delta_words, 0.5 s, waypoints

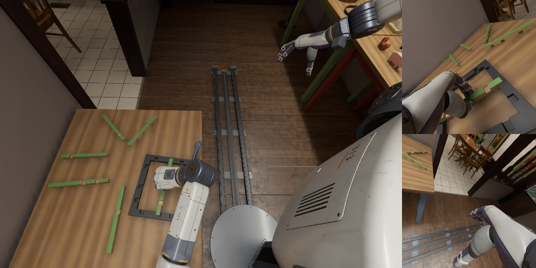R 360 455 575, 0 100 0, -76 0 64, 96, tips 15 -12 123, 21 106 124, 4 106 125, -13 107 122, -28 104 102. L -109 700 215, -12 99 3, 98 12 -14, 8, tips 15 -37 123, 22 -61 124, 7 -61 124, -10 -43 56, -22 -42 51. Base. Camera 733, 3 86 51, 100 -3 0

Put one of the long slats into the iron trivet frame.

R right 0 L down 6 near 2 cw 1 tipright 1 close 8t503479491i499512495m499510496r500500500l500500500 B500500500
